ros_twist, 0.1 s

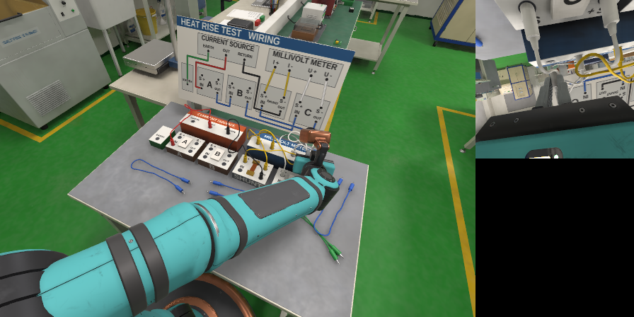R 615 -309 917, 91 -4 -41, 5 100 0, 11. Camera 67 -167 1484, 64 13 -76, 21 -98 2

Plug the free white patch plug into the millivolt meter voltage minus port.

twist: {linear: {x: 0.003, y: -0.003, z: -0.028}, angular: {x: 0.00, y: 0.00, z: 0.00}}
gripper: {position: 0.000}
